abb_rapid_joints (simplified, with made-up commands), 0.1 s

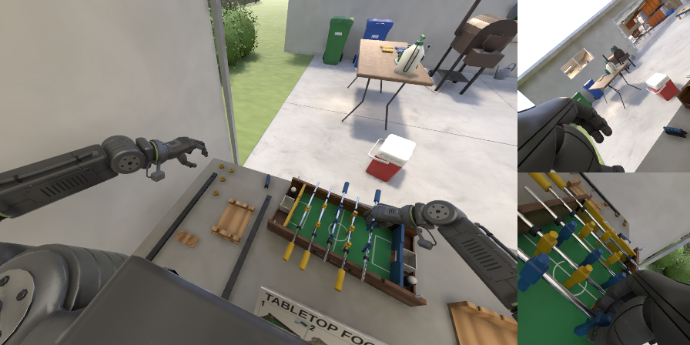R joints 42 50 -53 79 94 -59 -69, 531 -252 90, 10 -1 -100, 23 97 1, 9, tips 13 28 105, 21 48 106, 5 50 105, -9 36 47, -19 35 43. L joints 102 107 -112 129 74 -23 7, 432 358 290, 38 -14 -91, -86 32 -41, 35, tips 13 -16 104, 20 -63 106, 5 -63 105, -8 -33 56, -18 -33 50. Torso joints 793. Base. Camera 126 29 681, 62 24 -75, 36 -93 0
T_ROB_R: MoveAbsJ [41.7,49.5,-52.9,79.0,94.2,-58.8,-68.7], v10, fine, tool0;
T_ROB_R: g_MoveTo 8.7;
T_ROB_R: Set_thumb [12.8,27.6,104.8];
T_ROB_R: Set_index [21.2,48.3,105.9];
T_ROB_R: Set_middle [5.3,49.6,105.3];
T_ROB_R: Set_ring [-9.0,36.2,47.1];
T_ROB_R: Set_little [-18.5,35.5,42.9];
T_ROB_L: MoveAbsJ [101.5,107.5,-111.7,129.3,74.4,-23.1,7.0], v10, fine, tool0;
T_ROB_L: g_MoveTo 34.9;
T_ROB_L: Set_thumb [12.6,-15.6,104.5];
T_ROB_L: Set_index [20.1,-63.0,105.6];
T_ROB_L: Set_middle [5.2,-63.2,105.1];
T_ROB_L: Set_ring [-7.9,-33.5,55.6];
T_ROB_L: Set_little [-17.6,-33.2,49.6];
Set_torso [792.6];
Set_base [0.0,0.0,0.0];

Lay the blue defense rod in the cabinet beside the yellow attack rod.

T_ROB_R: MoveAbsJ [41.3,48.9,-53.0,77.8,94.2,-58.5,-69.8], v50, fine, tool0;
T_ROB_R: g_MoveTo 0.0;
T_ROB_R: Set_thumb [15.8,48.9,96.6];
T_ROB_R: Set_index [17.6,37.5,101.8];
T_ROB_R: Set_middle [4.7,40.1,101.3];
T_ROB_R: Set_ring [-9.1,36.5,47.0];
T_ROB_R: Set_little [-18.2,35.5,42.9];
T_ROB_L: g_MoveTo 34.8;
T_ROB_L: Set_thumb [12.7,-16.2,104.5];
T_ROB_L: Set_index [20.1,-62.6,105.6];
T_ROB_L: Set_little [-17.4,-33.2,49.7];
